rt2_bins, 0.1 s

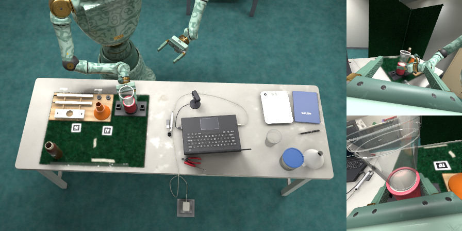R 508 -100 80, 89 -20 -40, -22 -97 -1, 71. L 409 196 255, 37 -93 2, -93 -37 1, 110. Base. Camera 1413 -251 1801, -38 18 -91, 44 90 0

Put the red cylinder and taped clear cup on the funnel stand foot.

0 128 128 126 128 128 128 114 128 128 128 128 128 128 0 128 128 128
